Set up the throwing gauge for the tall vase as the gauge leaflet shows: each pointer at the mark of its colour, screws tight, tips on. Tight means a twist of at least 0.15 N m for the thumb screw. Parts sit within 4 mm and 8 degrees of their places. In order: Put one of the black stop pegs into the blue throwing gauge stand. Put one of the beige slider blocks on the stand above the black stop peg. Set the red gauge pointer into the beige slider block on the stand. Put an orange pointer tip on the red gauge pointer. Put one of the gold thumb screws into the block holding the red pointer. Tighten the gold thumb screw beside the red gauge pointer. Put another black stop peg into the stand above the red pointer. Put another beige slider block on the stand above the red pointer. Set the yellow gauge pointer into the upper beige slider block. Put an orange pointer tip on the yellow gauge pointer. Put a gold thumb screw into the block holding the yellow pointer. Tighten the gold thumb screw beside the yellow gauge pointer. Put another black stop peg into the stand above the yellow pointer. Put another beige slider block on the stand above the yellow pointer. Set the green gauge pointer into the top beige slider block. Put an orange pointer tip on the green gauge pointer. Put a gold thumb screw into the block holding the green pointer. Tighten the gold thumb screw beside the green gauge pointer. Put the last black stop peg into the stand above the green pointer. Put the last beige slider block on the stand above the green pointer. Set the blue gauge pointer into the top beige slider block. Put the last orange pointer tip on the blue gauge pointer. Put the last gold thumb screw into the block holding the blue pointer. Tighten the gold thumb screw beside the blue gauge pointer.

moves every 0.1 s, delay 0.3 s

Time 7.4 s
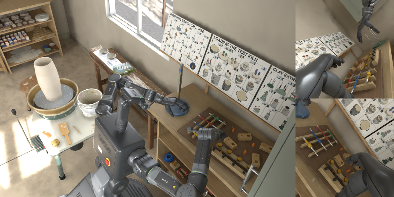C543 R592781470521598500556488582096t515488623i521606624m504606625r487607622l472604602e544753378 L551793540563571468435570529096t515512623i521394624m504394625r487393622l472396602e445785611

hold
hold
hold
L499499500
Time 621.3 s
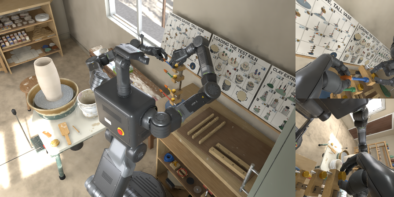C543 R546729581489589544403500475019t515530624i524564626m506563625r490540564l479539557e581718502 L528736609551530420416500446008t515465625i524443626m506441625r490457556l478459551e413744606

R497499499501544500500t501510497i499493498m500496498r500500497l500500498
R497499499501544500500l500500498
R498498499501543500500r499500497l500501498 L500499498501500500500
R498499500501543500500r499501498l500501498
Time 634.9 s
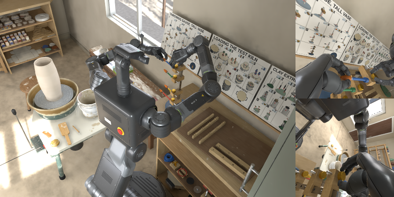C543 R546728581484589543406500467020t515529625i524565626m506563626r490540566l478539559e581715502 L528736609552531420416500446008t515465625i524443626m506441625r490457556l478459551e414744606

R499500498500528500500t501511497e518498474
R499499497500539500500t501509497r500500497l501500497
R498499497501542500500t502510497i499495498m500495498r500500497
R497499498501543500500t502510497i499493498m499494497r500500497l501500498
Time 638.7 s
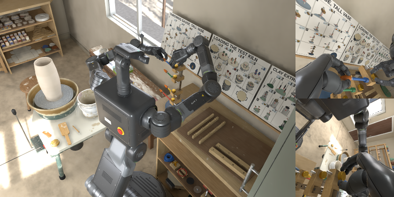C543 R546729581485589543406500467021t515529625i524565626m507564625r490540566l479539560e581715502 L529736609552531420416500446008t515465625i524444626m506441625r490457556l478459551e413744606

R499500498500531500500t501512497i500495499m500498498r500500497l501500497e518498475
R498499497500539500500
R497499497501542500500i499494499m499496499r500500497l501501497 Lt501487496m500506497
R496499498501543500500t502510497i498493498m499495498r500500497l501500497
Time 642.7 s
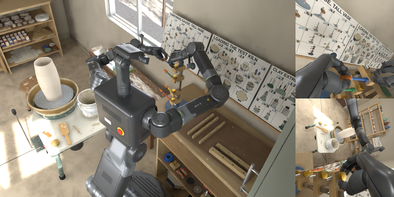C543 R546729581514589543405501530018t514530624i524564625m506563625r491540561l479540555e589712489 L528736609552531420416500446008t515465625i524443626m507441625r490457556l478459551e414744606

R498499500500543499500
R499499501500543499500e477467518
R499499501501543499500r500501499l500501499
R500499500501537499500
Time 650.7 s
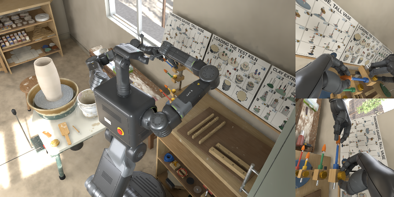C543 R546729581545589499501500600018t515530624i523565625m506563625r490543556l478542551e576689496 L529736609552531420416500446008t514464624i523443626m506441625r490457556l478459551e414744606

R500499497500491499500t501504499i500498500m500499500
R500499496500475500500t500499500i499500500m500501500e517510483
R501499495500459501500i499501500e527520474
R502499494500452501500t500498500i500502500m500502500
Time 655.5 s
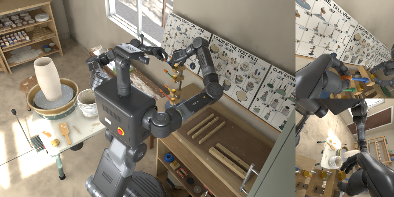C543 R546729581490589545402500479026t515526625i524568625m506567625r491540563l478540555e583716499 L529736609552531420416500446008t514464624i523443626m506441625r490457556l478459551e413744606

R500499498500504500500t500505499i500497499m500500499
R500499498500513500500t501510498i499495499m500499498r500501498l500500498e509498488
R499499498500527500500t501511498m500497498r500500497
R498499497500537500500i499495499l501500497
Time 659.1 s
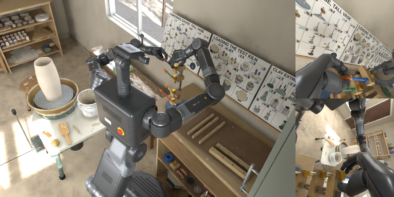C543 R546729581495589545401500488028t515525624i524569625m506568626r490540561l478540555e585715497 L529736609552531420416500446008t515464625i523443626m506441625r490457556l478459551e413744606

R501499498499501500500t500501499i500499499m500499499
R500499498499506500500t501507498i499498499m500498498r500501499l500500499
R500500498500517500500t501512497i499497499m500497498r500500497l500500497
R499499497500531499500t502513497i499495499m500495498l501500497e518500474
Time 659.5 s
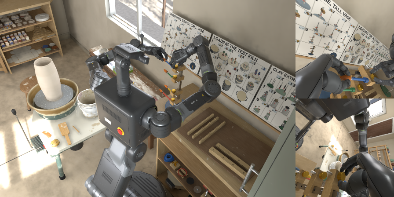C543 R546729581485589543406500467020t515527625i524563626m506562626r490540566l479539560e581715502 L529736609552531420416500446008t514464624i523443626m506441625r490457556l478459551e413744606

R498499497500540500500i499494498m499494498r500500497
R497499497501543500500t502510498i499493498r500500497l501501498
R497499498501543500500r500500497l500500498e511480475
R497499499501543500500r500500497l500500498
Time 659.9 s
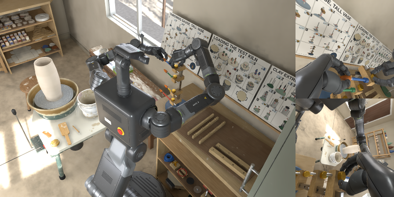C543 R546729581495589545401500489018t514530624i524564626m507563625r490540564l479539557e585716497 L529736609552531420416500446008t514464624i523443626m506441625r490457556l478459551e414744606

R497499499500544500500t502511497r500500497l500500498
R497499500501543500500
R498499500501542500500r499501498l500501498
R498499500501543500500
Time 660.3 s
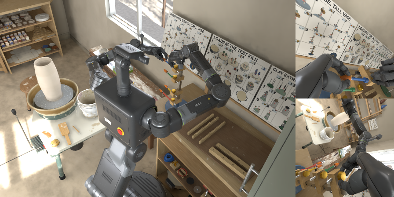C543 R546729581525589538416501554018t514530624i524564625m506562625r491540560l479539554e589709486 L529736609552531420416500446008t514464624i523443626m506440625r490457556l478459551e414744606

R499499501500543500500
R499499501500543499500t504511497i499495499r500501499l500501499
R500499500501534499500e474478522
R500499499501520499500
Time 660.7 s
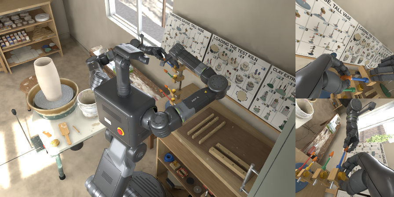C543 R545729581541589517461500592018t513530624i524563625m506562625r490541558l479541552e585697488 L529736609552531420416500446008t514464624i523443626m506440625r490457556l478459551e414744606

R501499498500509499500r500501499
hold
hold
Lt503488496m500506497
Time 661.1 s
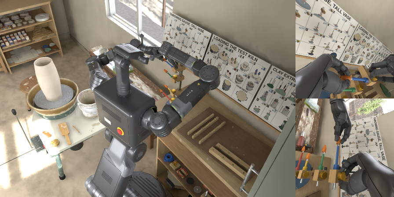C543 R545729581545589501499500600018t513530624i524563625m506562626r490541557l478541551e576688496 L529736609552531420416500446008t514464624i523443626m506440625r490457556l478459551e414744606

R501499497500499500500t502506499i499498500m500497499
R501499497500496500500t499500500i500499500m500499500
R501499496500485500500t500499500i500501500m500501500
R502500495501470501500t500498500i500502500m500502500
R503500494503459502500t500498500i500502500
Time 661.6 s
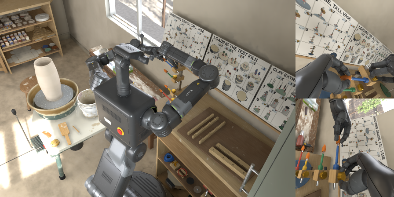C543 R545729581546589500501500600018t513530624i524563625m506562626r490542556l478541551e575688496 L529736609552531420416500446008t514464624i523443626m506440625r490457556l478459551e414744606

R503499494503454503500t500497500i500502500m500503500
R503498495503453504500t500497500i500503500m500503500
R503498497503454504500i500502499m500503499
R503498498503461504500t502507500i499498499m501494499r500498510l501498508
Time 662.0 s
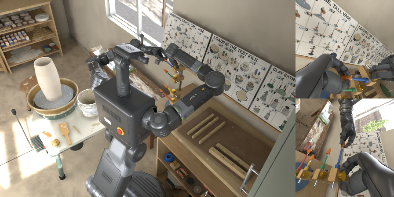C543 R546729581541589516466498594023t513528625i524566626m506565626r490542556l478541551e584695489 L529736609552531420416500446008t514465624i523443626m506441624r490457556l478459551e414744606

R502498499503475504500t502507500i499499500m501494500e503519502
R501498499502488504500t502506500i499501500m500495500
Rt501504499i500499500m500498499
R500499497500500501500t501517494i499492498m499492496r500501498l500500499
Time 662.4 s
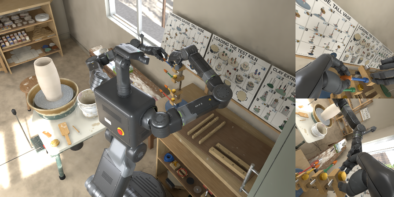C543 R546729580522590537422494562028t513525625i524569625m506568625r490542557l478541552e590709484 L529736609552531420416500446008t514465624i523444626m506441624r490457556l478459551e414744606

R499499498500504500500t503529488i499486496m499486493r500500497l500500497
R498499498500512500500t504532485i498486495m499483492r500500497
R497499499500526500500t504531486i498486496r500500497l501500498
R496498499500537500500i498487496r500500497l501501498
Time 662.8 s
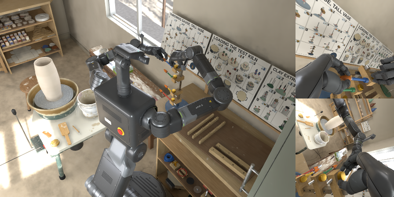C543 R546729581512590542413489549019t515531624i523566625m506564626r490540566l479539559e591712484 L529736609552531420416500446008t514465624i523443626m506441624r490457556l478459551e413744606

R496499500500543500500r500500497l501501498e490477510
R497499501500547500500t507531486r500500497l500500498e485490526
R498498501501545500500l500500498
R499497500501532499500t509532486i498489497r500501497l500500498
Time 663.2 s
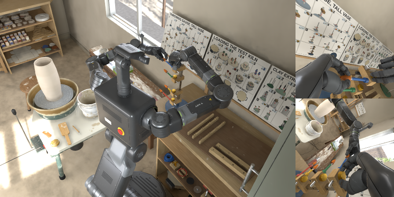C543 R546729581522590537428490568016t513533624i524564624m506563625r490540562l479540556e590705482 L529736609552531420416500446008t514465624i523443626m506441624r490457556l478459551e413744606

R499497499501516499500
Rt512532486l500501498
hold
Rr499501499
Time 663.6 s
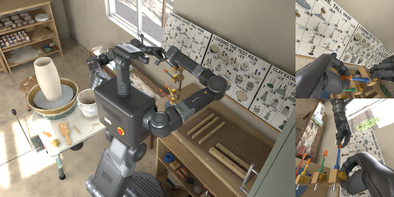C543 R546729581540590517483489598015t509533624i524563624m506562625r490540558l479540553e584699491 L529736609552531420416500446008t514464624i523443626m506440625r490457556l478459551e414744606

R500499498
Rt513532485r499502499l500501500
hold
Rt509522492i498492497m500489495r500501500
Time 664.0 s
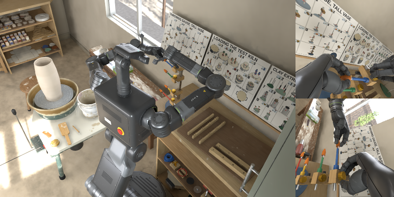C543 R546729581541590515487489599015t510533624i524563624m506562625r490542556l479541551e583699492 L529736609552531420416500446008t514464624i523443626m506440624r490457556l478459551e414743606

R500499498500498500500t502505499i499498500m500497499r500499500l500499500
R500499497500491500500t499499500i500501500m500501500
R501499496500478500500t500499500m500502500r500499500
R502499496499467500500t500499500i500502500m500502500
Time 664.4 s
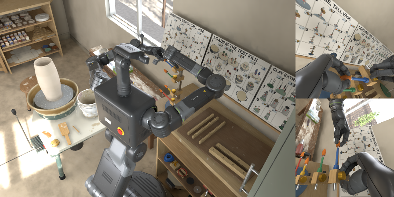C543 R546729581541590515487489598016t510532624i524563624m506562625r490543556l478542551e583699492 L529736609552531420416500446008t514464624i523443626m506440624r490457556l478459551e414744606

R503499496500462500500t500499500i500502500m500502500
R503499497500461500500t501494500i500506501m500504500r500499502l501500501
R503499498500461500500t503494500m500504500r500499506l501498503
R503498499501464500500t505506500i500498501m500495500r500499509l501498508
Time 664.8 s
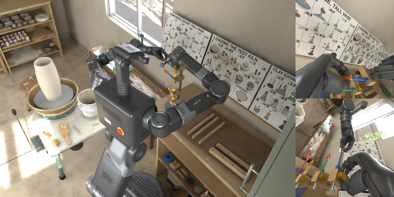C543 R546729581535590525460490591021t510530624i524565624m506565625r490542556l478541551e588704487 L529736609552531420416500446008t514464624i523443626m506441624r490457556l478459551e414744606

R502498499501476501500t504506500m500495500
R501499498500487500500t502506500i499494500m500495500r500500504
R500499498500495500500t501499500i499494500m500495500
Rt501502499i500498499m500499499
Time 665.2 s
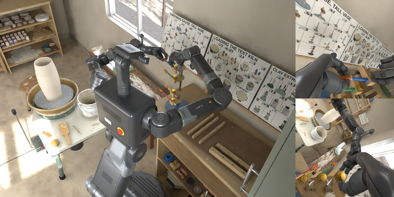C543 R546729581515590541417490554023t513529624i524568626m506565626r490540564l479539557e591714485 L529736609552531420416500446008t514464624i523443626m506441624r490457556l478459551e413744606

R500499498500503500500t502515496i499493498m500494497r500500499l500500499
R500500498500510500500t503528489i498488495m499489494r500500497l500500497
R498499498500525500500t504534485i498484494m499485493l501500497
R497499499500539499500t505532486i498483494r500500497
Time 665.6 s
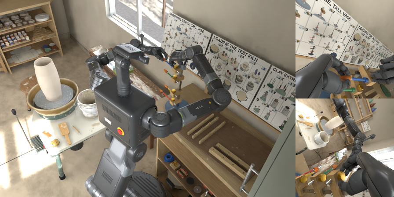C543 R546729581512590542413489548020t514529624i524565626m506562626r490540566l479539559e590716486 L529736609552531420416500446008t514464624i523443626m506441624r490457556l478459551e413744606

R496499500500547499500r500500497l501501498e491483513
R496498500501551499500t509531486i496485495l501501498e483490529
R498498501501546500500t512532486r500500497l500500498
R499497500501530499500t514532486i496488496l500500498
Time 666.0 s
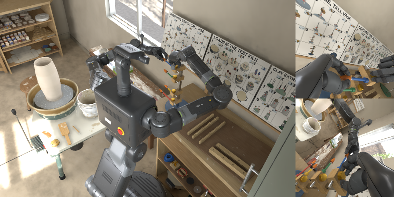C543 R546729581527590533438490578014t510533623i525563624m505561624r490540562l479539556e590710484 L529736609552531420416500446008t514464624i523443626m506440624r490457556l478459551e413744606

R499497498501514499500r500501497l500500498
Rt514532485i497486495m500490495l500501498
R498497497500502499500
Rt514531486i497484495r500501498l500501499
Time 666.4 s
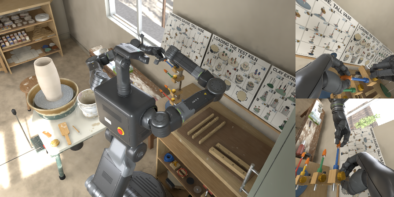C543 R546729582540590516483490598013t508533623i524562624m505559624r490540560l479540553e584706494 L529736610552531420416500446008t514464624i523443626m506440624r490457556l478459551e414744606

hold
R497498497t512525490i498486495m500492496r500501499
Rt504510497i499495498m500497499r500500501 L499499498
R497498497499500501500t499500500i500500499m500501500r500499501 L499499499
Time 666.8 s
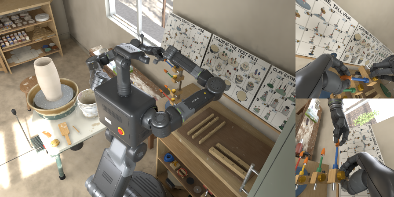C543 R547729581541590515488489599012t509534623i523563625m506558623r490541557l478541551e584705495 L529736609552531420416500446008t514464624i523443626m506440624r490457556l478459551e413743606

Rt499499500i500501500m500502500
R497498498500500500500t500498500i500501500m500502500 L499498499t502490497i499506498m500504499
R496495498t501498500i500501500m500502500 Lt501496499i500502499m500502499
R496492497t502494500i500505500m500504500r500500501l500499501 L500499498t500501500i500499500m500499500
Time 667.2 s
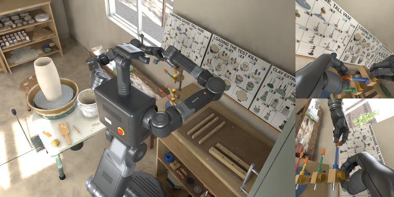C543 R546729581540590514488490599015t508533623i524565625m506560624r490541557l478541551e584705495 L529736609551531420416500446008t515464624i523443626m506440624r490457556l478459551e413744606

R494487496t505489500i500509500m500510500r500500503l500499504 L501499497t500501500
R493484496t505491501i500506501m500509501l500499503 L501499498t500502500i499498500m500498500
R495487497t504495501i500502500r500500506l501499506 L499499500t500502500i499498500m500498500
Ri500499500l501499504 L497499503t500505500i500494500m500495500r500500501l500500501
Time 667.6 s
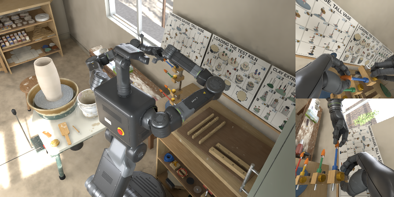C543 R545727581541590515488489599024t509528623i524569625m506564624r490541558l478540552e583704495 L528736609552531420416500446010t515466625i524442626m506439625r490457556l478459551e413744606

Rr500500504l500500504 L495499507t500508500i500490500m500492500r500500503l501501504
Rt501501500l500500502 L493499510i500492500r500501503l500501503
R500499498r500500502 L490499514m500498501r500502506l501502505
L488498517t501501500r500501504l500500503
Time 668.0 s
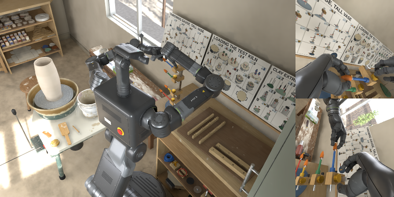C543 R543723580541590514488489599037t514521624i524573625m506572625r490541564l479539558e582702496 L528736611552531420416500446019t514470625i523438626m506435625r490457556l478459552e413744606

L491498512i501500499m500501500r500500504l500499503
Lr500500502l500500502
Lr500500502
Lr500500502
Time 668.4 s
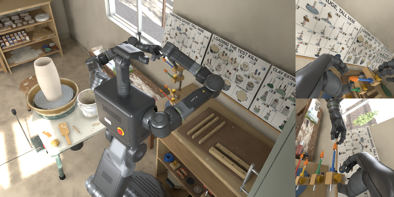C543 R543723580541590514488489599036t515521624i524572625m506572625r490540566l479539560e582702496 L524736617552531420416500446029t515475624i523431626m506431626r490459562l478460557e413744606

Lr500501502l501500501
R500496493500499501500 L502493499500501501500t500505500i500495500m500495500
R500489484500498503500 L506483500501503502500t500511500i500489500m500489500l501501501
R502486471500498504500 L515473498502505502500t500516500i500485500m500485500
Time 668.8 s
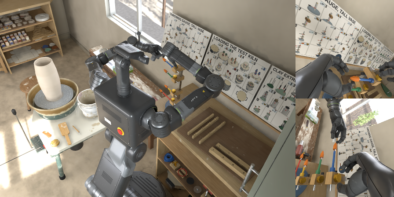C543 R543723580541590514488489599036t515521624i524572625m506572625r490541566l479539560e582702496 L523736618552531420416500446029t515475625i524431625m506431625r490459565l478460559e413744606

R508490458500497506500 L527465491502507503500t500514500i500487500m500486500
R513497450500497507500 L538462487503508503500m500492500
R516503449499497508500 L544464487504508503500e555476509
R514506455499497507500 L545467489504509503500e559471505
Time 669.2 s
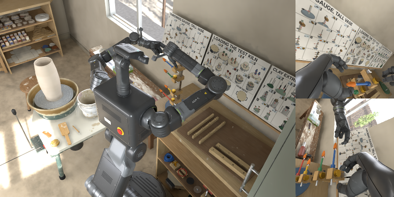C543 R543720573537592516486489598036t515521624i524572625m506572625r490541566l479539560e584701492 L527729618547533418413499450055t515488625i524418625m506418625r490460566l479461560e418742608

R511506464498498505500 L544470491503508503500
R507504475499498503500 L540473492503507502500
R503501487499499502500 L532478493503505502500
L522484494502503501500
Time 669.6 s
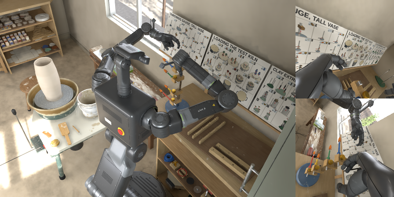C543 R549721554527595517483487598036t515521624i524572625m506572625r490541566l479539560e593707475 L545715613534539414408497462066t515494625i524413625m506413625r490460566l479461560e441732611

L510492497
R498499500
L498499500500500500500
hold
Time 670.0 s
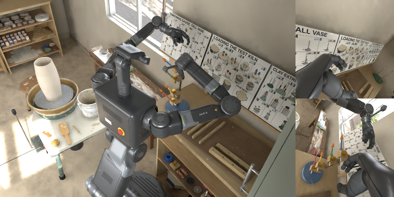C543 R550722549524596516482488598036t515521624i524572625m506572625r490541566l479539560e595709468 L557707610527542414405496468066t515494625i524413625m506413625r490460566l479461560e460722608

hold
L500499498
R500502499 L500502498e503506499
R500507499e500512503 L499507499e506515498
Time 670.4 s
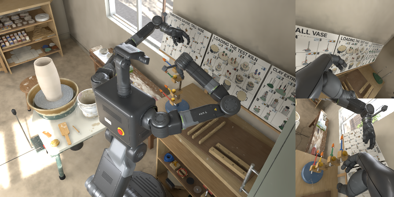C543 R550722549524596516482488598036t515521624i524572625m506572625r490541566l479539560e595709468 L557707611527542413405495468066t515494625i524413625m506413625r490460566l479461560e461721608

R500515499e501523505 L499514499e509525498
R499521499e501529507 L500520499e509531498
R500525499e501532507 L500526499e508535499
R500528500e502535507 L500529498e508537499
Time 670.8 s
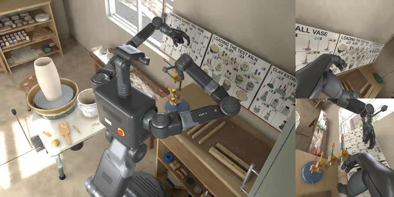C543 R550723549524596516482488598036t515521624i524572625m506572625r490541566l479539560e595711468 L557709611527542414405495468066t515494625i524413625m506413625r490460566l479461560e462724607

R500524500e502530506 L500525499e506532500
R499522499e502526506 L500521499e506528500
R499520499e502525505 L499520499e505527501
R499520499e502525506 L499520499e505527501
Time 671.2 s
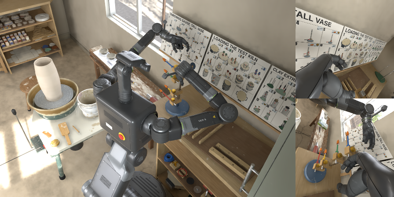C543 R550736549524596516482488598036t515521624i524572625m506572625r490541566l479539560e596724471 L557721611527542413405495468066t515494625i524413625m506413625r490460566l479461560e465739607

R500519499e502524506 L499519499e505526502
R500520499e502524506 L500520499e505526502
R500521499e503525506 L500521499e505527502
R499519499e503523507 L500518499e505526502
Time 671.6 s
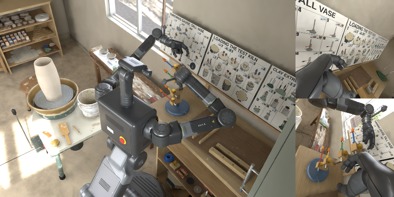C543 R550744549524596516482488598036t515521624i524572625m506572625r490541566l479539560e597735473 L557730611527542414405495468066t515494625i524413625m506413625r490460566l479461560e466750607

R499519499e503523508 L499518499e505526503
R499520499e503524508 L499520499e505528503
R499520499e503525508 L499521499e506530503
R499519499e503524509 L499518498e507529503
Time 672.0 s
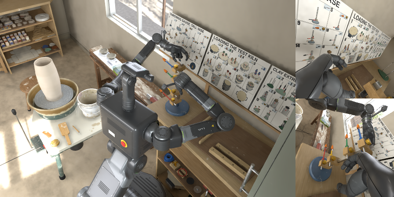C543 R550753549524596516482488598036t515521624i524572625m506572625r490541566l479539560e598745475 L557738611527542414405495468066t515494625i524413625m506413625r490460566l479461560e468762608

R499515498e503521510 L499514498e508526503
R499509498e502516510 L498508497e508520503
R498503498e501508507 L498501497e507511501
Re500502503
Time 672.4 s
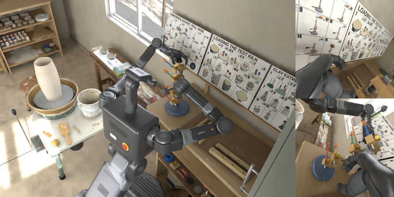C543 R550762549524596516482488598036t515521624i524572625m506572625r490541566l479539560e599755479 L557747611527542414405495468066t515494625i524413625m506413625r490460566l479461560e470774609

hold
hold
R500500499
hold
